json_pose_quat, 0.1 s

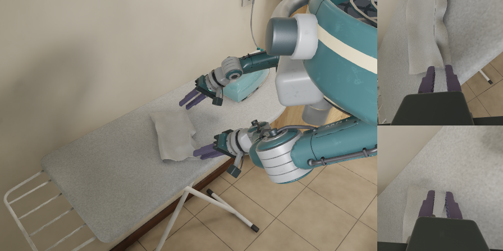R 383 -377 911, 64 -18 -75, -77 -16 -62, 18. L 331 -131 910, 63 -37 -68, -77 -16 -62, 18. Camera 352 525 1583, 2 -76 -65, -100 -2 0
{"right": {"position": [0.383, -0.377, 0.911], "rotation": [0.158, -0.694, 0.627, -0.316], "gripper": 0.018}, "left": {"position": [0.331, -0.131, 0.910], "rotation": [0.092, -0.656, 0.641, -0.386], "gripper": 0.018}}

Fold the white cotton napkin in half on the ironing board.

{"right": {"position": [0.360, -0.371, 0.924]}, "left": {"position": [0.310, -0.119, 0.923], "rotation": [0.092, -0.656, 0.642, -0.387]}}
